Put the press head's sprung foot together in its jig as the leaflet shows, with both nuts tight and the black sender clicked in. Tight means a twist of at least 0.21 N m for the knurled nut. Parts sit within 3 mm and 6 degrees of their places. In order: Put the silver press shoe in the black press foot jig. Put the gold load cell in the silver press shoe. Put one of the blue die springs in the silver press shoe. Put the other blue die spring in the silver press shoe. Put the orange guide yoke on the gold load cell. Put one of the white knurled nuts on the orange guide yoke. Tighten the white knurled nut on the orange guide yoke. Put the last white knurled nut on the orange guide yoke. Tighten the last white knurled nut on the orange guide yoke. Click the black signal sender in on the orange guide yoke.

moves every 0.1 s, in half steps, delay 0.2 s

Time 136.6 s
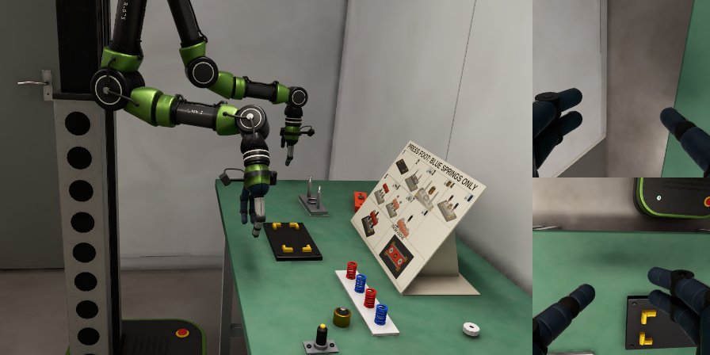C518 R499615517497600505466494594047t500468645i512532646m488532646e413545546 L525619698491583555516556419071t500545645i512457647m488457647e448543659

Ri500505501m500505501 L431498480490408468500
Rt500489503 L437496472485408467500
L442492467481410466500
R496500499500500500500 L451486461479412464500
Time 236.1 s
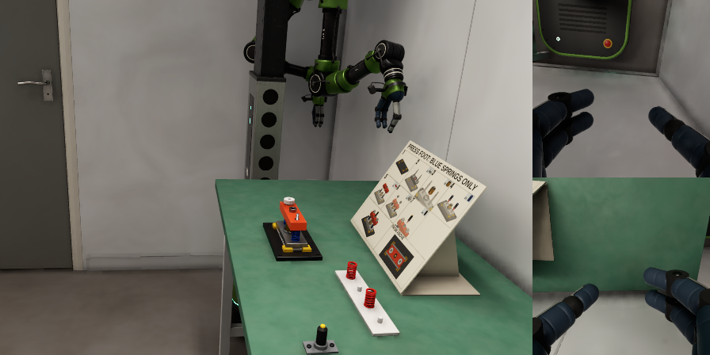C518 R603576642496600504473495596041t500471645i512528646m488529647e559553724 L567615839501600495484505599049t500534645i512467647m488467647e488535842

R498552502e498550502 L500552502e500550500
R498550500e500550500 L500550502e500550498
R500550500e500550500 L498550500e500550498
R500548500e500550500 L498548500e500550500
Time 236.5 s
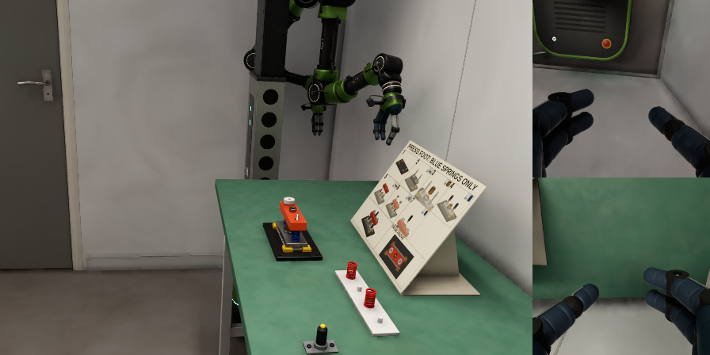C518 R603586642496600504473495596041t500471645i512528646m488529647e559562724 L567625839501600495484505599049t500534645i512467647m488467647e488544842

R500550500e500550500 L500550500e500550500
R500548502e500550500 L500548500e500550500
R500550500e500550500 L500550500e500550500
R500548500e500550500 L498548500e500550500
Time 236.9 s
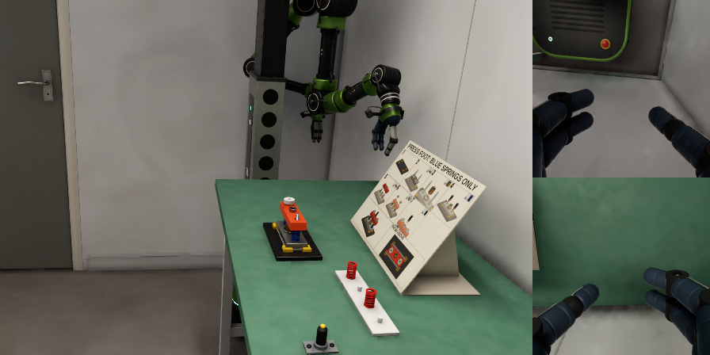C518 R603595642496600504473495596041t500471645i512528646m488529647e559571725 L567634839501600495484505599049t500534645i512467647m488467647e488553842

R498548500e500550500 L500550500e500550500
R498548500e500550500 L500550500e500550500
R498548500e500550500 L500550500e500550500
R500548500e500550500 L500548500e500550500
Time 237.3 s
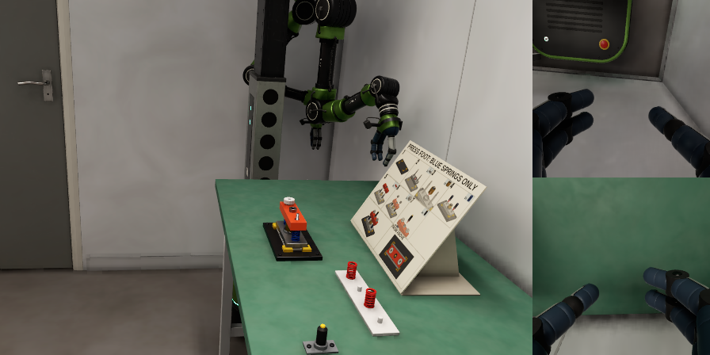C518 R603604642496600504473495596041t500471645i512528646m488529647e559580724 L567643839501600495484505599049t500534645i512467647m488467647e488562842

R500548502e500550500 L500548500e500550500
R500550502e500550500 L500548500e500550500
R500548500e500550500 L498548500e500550498
R500548500e500550500 L498548502e500550498
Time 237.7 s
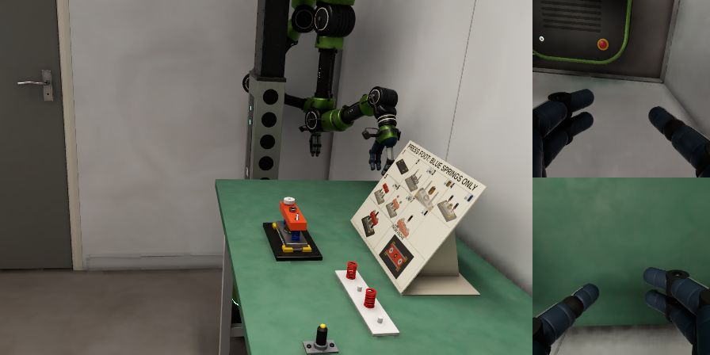C518 R603613642496600504473495596041t500471645i512528646m488529647e559589724 L567652839501600495484505599049t500534645i512467647m488467647e489571842

R500542500e502550498 L498544502e498548498
R500534500e503548495 L500536500e498546500
R500522500e503534495 L500522500e498532502
hold
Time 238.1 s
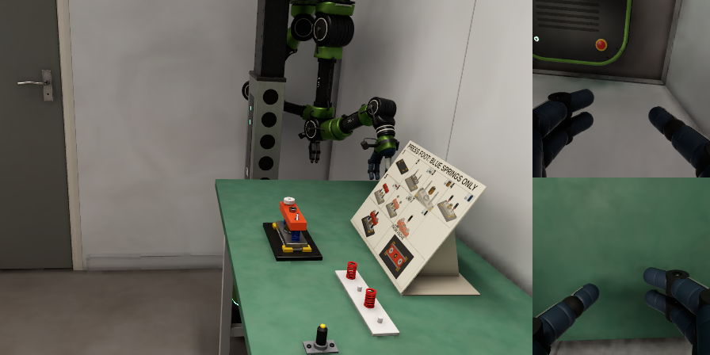C518 R603621642496600504473495596041t500471645i512528646m488529647e559598724 L567660839501600495484505599049t500534645i512467647m488467647e488580842

hold
hold
R513502485
R530500467 L500502500
R551500442500498500500
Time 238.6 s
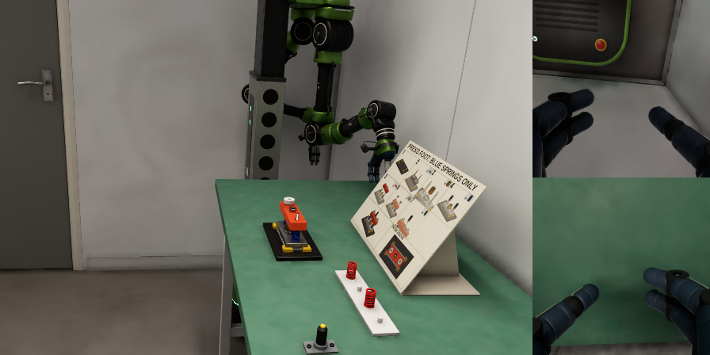C518 R603623642496600504473495596041t500471645i512528646m488529647e560602724 L567662839501600495484505599049t500534645i512467647m488467647e488584842

R566498426
R574498418500498500500
R575498414
R571498413
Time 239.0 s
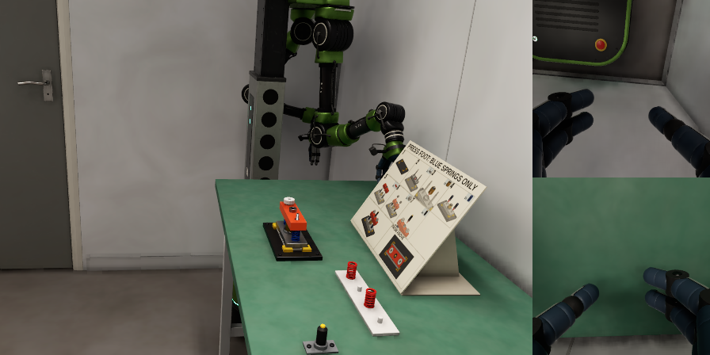C518 R611623634495600504473495596041t500471645i512528646m488529647e566602714 L567662839501600495484505599049t500534645i512467647m488467647e488584842

R564498410500498498500
R556498410
R548498410
R540498411
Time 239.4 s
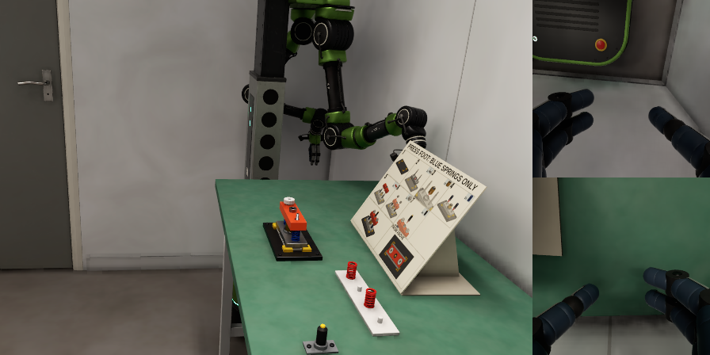C518 R624623618495600505472494596041t500471645i512528646m488529647e576598699 L567662839501600495484505599049t500534645i512467647m488467647e488584842

R532500413
R526500412
R522502413
R520500412
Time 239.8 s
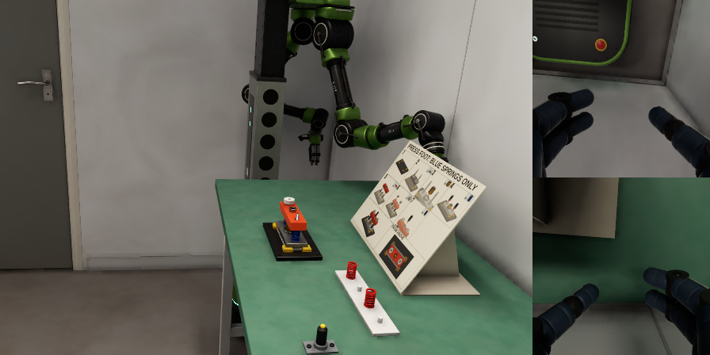C518 R632623602495600505472494596041t500471645i512528646m488529647e584592685 L567662839501600495484505599049t500534645i512467647m488467647e488584842

R517502410
R515500409
R516500413
R512500424
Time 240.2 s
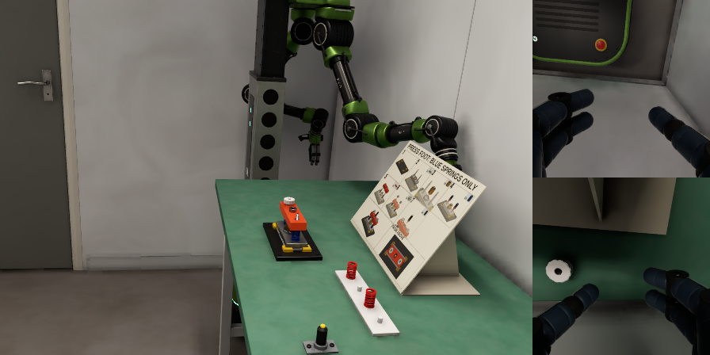C518 R636624584496600505472494596041t500471645i512528646m488529647e591581669 L567662839501600495484505599049t500534645i512467647m488467647e488584842

R509500441
R505498466
R503496485
hold
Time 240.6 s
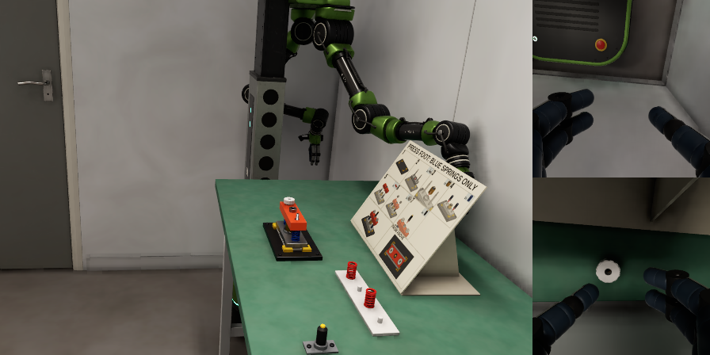C518 R638625571496600505472494596041t500471645i512528646m488529647e594572661 L567662839501600495484505599049t500534645i512467647m488467647e488584842

hold
hold
hold
hold
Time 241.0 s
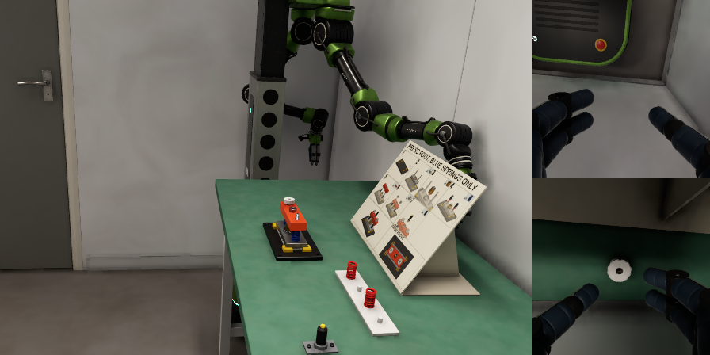C518 R639624569496600504472495596041t500471645i512528646m488529647e595571660 L567662839501600495484505599049t500534645i512467647m488467647e488584842

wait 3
R498518500
R498540500t500503500i500496500m500495499
R498560500t500504500i500495500m500494499
R500564500t500504500
R500552500t500504500i500495500m500495500
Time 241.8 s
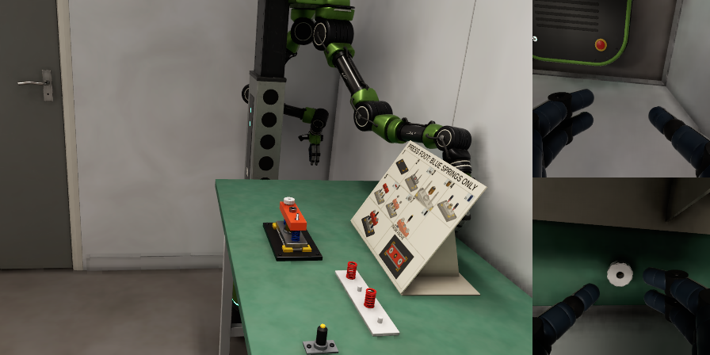C518 R639629569496600504471495596037t500472645i512526646m488527647e595571660 L567662839501600495484505599049t500534645i512467647m488467647e488584842

R498536502t500504500i500495500m500496500
R498518502498498500500t500504500i500495500m500496500
Rt500504500i500495500m500496500
Rt500504500i500495500m500496500
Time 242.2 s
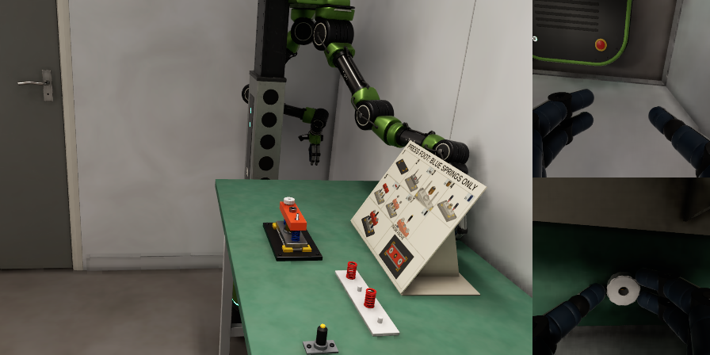C518 R639638569496600504471495596027t500477645i512521646m488521646e595569659 L567662839501600495484505599049t500534645i512467647m488467647e488584842

Rt500499500i500501500m500496500
Rt500505499i500496499m500497499
R498496502t500511496i500491497m500493497
R498478502t500512496
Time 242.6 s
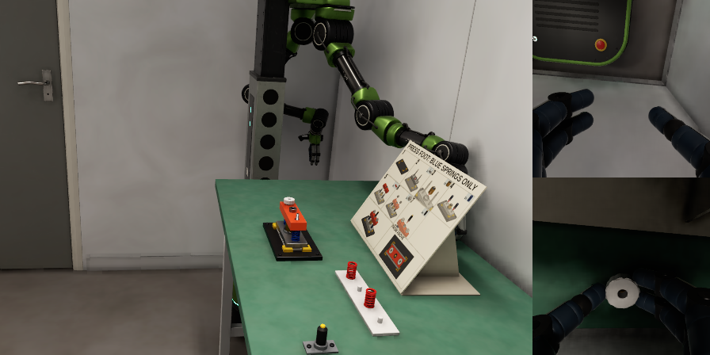C518 R639638569495600504471495596024t500478645i512519647m488518647e595569659 L567662839501600495484505599049t500534645i512467647m488467647e488584842

R497458507t500510496
R493444526t500510497i500490497m500492498
R489442552
R482454578t500511496m500491497
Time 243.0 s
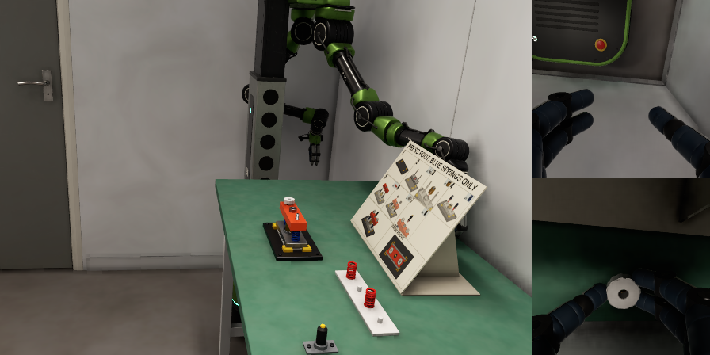C518 R639634569496600504471495596021t500481645i512518647m488518646e595571660 L567662839501600495484505599049t500534645i512467647m488467647e488584842

R479464593t500513496i500489496m500490497
R479474599t500514494i500487495m500489496
R477478601t500515494
R476482606
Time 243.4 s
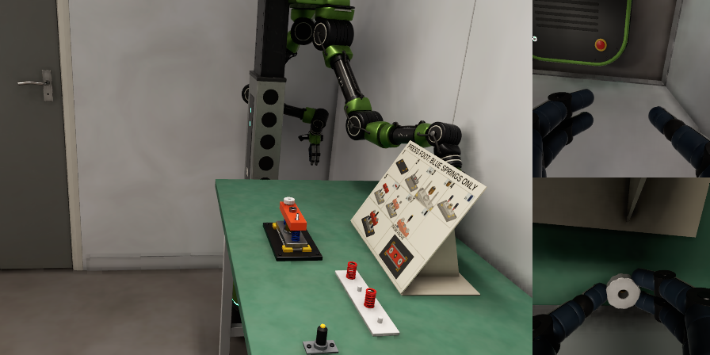C518 R636627583496600503471496596020t500481645i512518647m488518646e591581670 L567662839501600495484505599049t500534645i512467647m488467647e488584842

R475484612t500514495m500488496
R475486618
R474490623
R473492627
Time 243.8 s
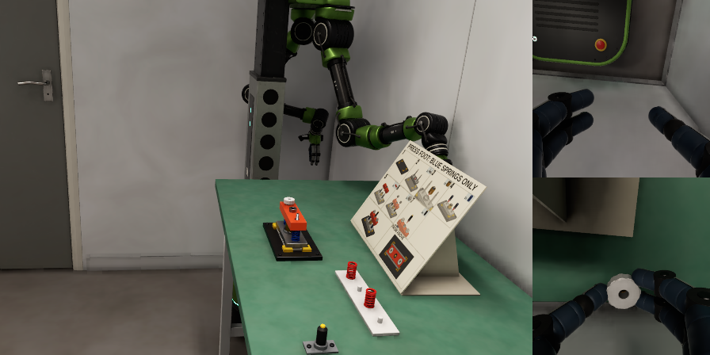C518 R632623601496600503471496596020t500481644i512518646m488518646e585591684 L567662839501600495484505599049t500534645i512467647m488467647e488584842

R473492629
R473492627
R475492620
R479494599
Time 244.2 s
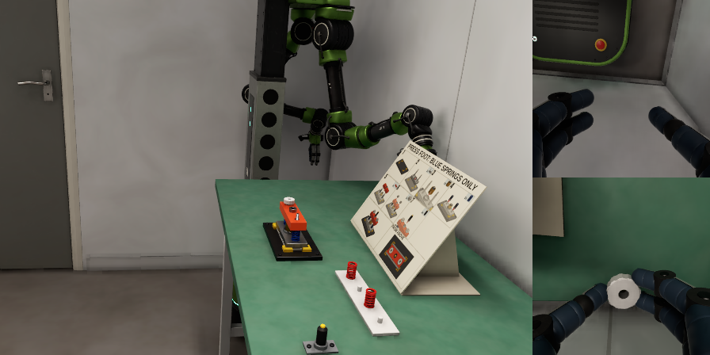C518 R627622623496600503471496596020t500481644i512518646m488518646e577598700 L567662839501600495484505599049t500534645i512467647m488467647e488584842

R483496573
R491498541
hold
hold
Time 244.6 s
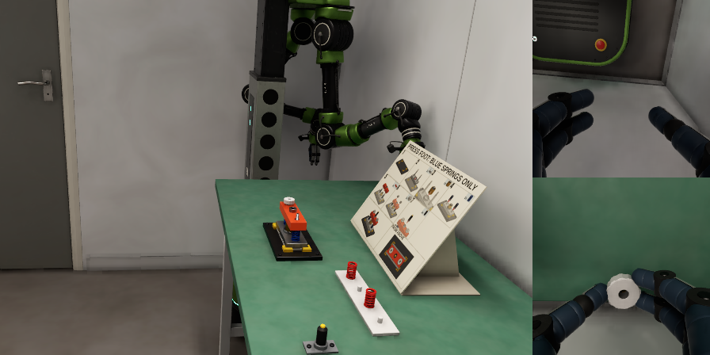C518 R624621640496600503471496596020t500481644i512518646m488518646e569601712 L567662839501600495484505599049t500534645i512467647m488467647e488584842

hold
hold
hold
B498500500
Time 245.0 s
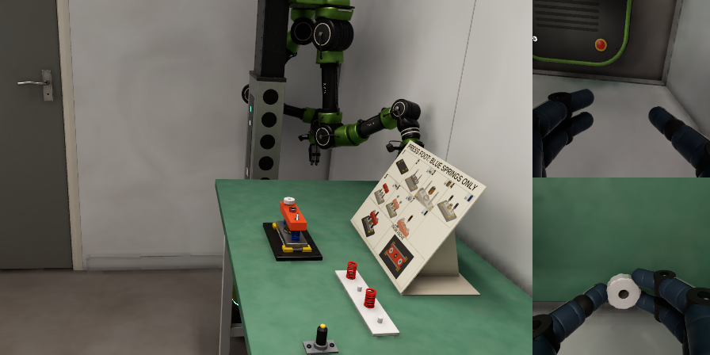C518 R624621641495600504471495596020t500481644i512518646m488518646e568601713 L567662839501600495484505599049t500534645i512467647m488467647e488584842

B493500500
B486500500
B478500500
B470500500
B463499501
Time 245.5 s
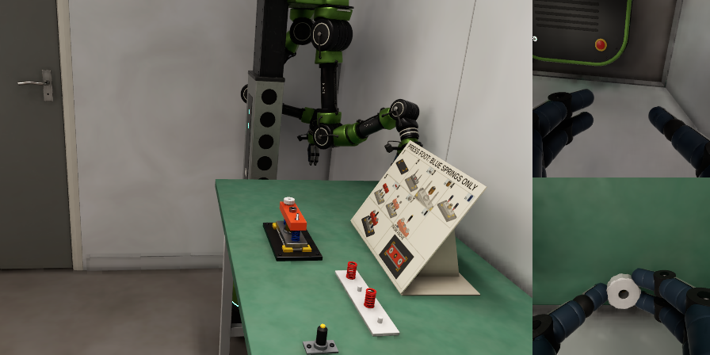C518 R621621641495600504471495596020t500481644i512518646m488518646e566601713 L565663839501600495484505599049t500534645i512467647m488467647e485584842

B457499501
B452499501
B446500500
B441500500
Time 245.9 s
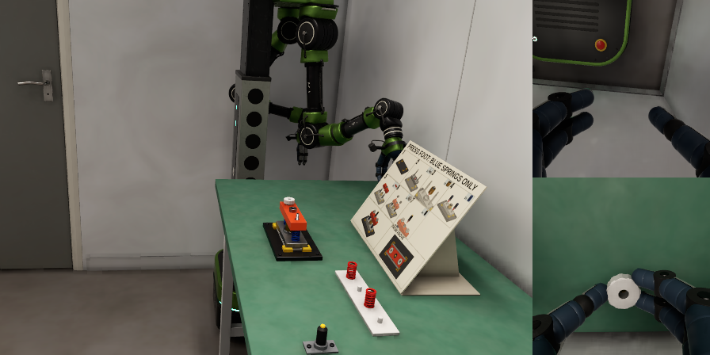C518 R606621638495600504471495595020t500481644i512518646m488518646e551601710 L549662836501600495484505599049t500534645i512467647m488467647e470584839

R496498501 B437499501
B434499501
B431499501
B429499501
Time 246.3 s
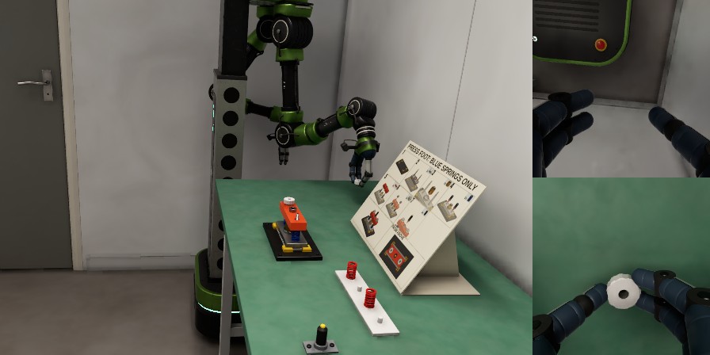C518 R582621634495600504470495595020t500481644i512518646m488518646e526601706 L525662832501600495484505599049t500534645i512467647m488467647e445584834

B428499501
B428499500
B429499500
B430499501
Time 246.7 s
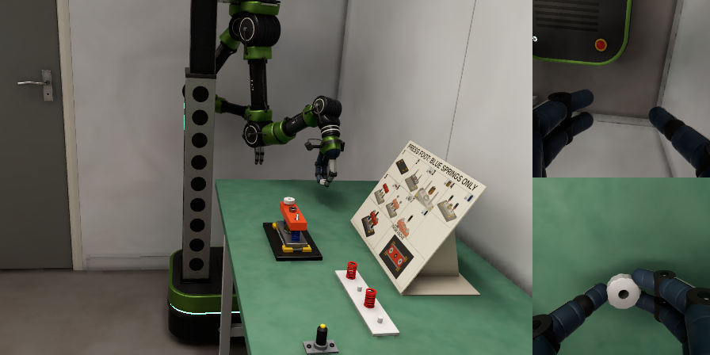C518 R552621628495600504470495595020t500481644i512518646m488518646e496601700 L494662826501600495484505599049t500534645i512467647m488467647e415584829

B432499501
B436499501
B440500501
B444500501
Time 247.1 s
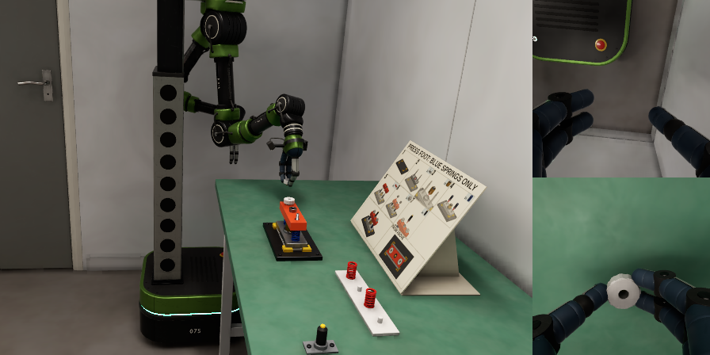C518 R522621623496600504470495595020t500481644i512518646m488518646e466601695 L464662821501600495483505599049t500534645i512467647m488467647e385584823

B449500500
B455499500
B461499501
B467499501
